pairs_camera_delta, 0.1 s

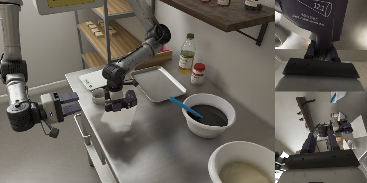R -217 38 812, 89 -24 39, -4 81 58, 38. L -100 66 1066, -1 80 59, 31 57 -76, 33. Base. Camera 790, 1 -80 -60

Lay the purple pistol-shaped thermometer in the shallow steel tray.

R: position x=+0 y=+0 z=+0 rotation rx=+0.0 ry=+0.0 rz=+0.1 grip=+1 | L: position x=-1 y=-1 z=-1 rotation rx=+0.1 ry=+0.1 rz=-0.2 grip=-33 | base forward=-56 left=+0 turn_left=+0.0
